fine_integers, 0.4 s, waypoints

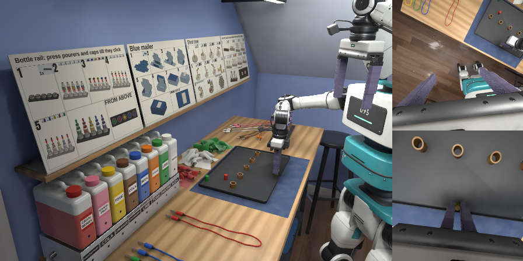R 370 -214 905, 0 0 -100, -56 -83 0, 14. L 331 173 1337, 0 0 -100, 0 -100 0, 128. Base. Camera 886 967 1548, -11 -93 -34, -99 12 0
36969,-21448,90525,-30049,9125,12,1449,33055,17272,133746,31403,18,2,12800,0,0,0

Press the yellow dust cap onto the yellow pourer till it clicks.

37006,-21389,92850,-30048,9122,8,757,33057,17270,133745,31403,17,1,12800,-26,-6,-3
